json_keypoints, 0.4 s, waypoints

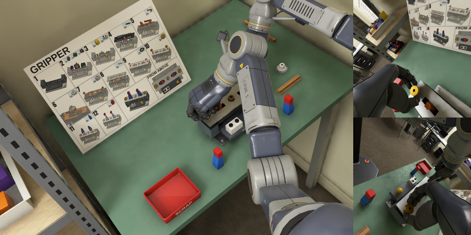R 572 -153 114, 0 0 -100, -35 94 0, 22, tips 17 27 124, 24 64 125, 7 65 125, -10 41 57, -22 41 52. L 571 26 114, 0 0 -100, -37 -93 0, 22, tips 15 -28 124, 25 -65 125, 6 -66 125, -10 -41 57, -22 -41 51. Base. Camera 37 369 940, 55 -26 -79, -60 -79 -16
{"right": {"points": [571.6, -153.4, 234.2, 579.4, -172.8, 114.2, 564.7, -133.0, 114.3], "thumb": [17.1, 27.1, 124.3], "index": [24.1, 64.2, 125.2], "middle": [6.5, 64.7, 124.6], "ring": [-9.8, 41.3, 56.6], "little": [-22.3, 41.2, 52.1]}, "left": {"points": [570.1, 26.3, 234.0, 562.9, 6.2, 114.0, 578.6, 45.3, 114.0], "thumb": [15.0, -28.3, 123.9], "index": [24.6, -65.3, 125.4], "middle": [6.2, -65.6, 124.8], "ring": [-9.9, -40.9, 56.9], "little": [-21.7, -41.3, 50.8]}, "base": [0.0, 0.0, 0.000]}

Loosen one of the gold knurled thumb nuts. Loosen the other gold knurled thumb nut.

{"right": {"points": [571.4, -152.7, 233.1, 561.1, -175.8, 113.2, 580.8, -130.5, 113.0], "thumb": [16.1, 24.1, 124.3], "index": [24.1, 69.0, 125.3], "middle": [6.5, 68.7, 124.6], "ring": [-9.8, 40.3, 58.6], "little": [-21.3, 40.2, 54.2]}, "left": {"points": [571.2, 26.8, 233.5, 547.2, 15.7, 113.7, 594.1, 36.9, 113.4], "thumb": [15.0, -23.4, 123.9], "index": [23.6, -70.5, 125.4], "middle": [6.2, -68.9, 124.9], "ring": [-9.9, -40.8, 62.3], "little": [-20.8, -38.1, 55.0]}, "base": [0.5, 0.2, 0.000]}
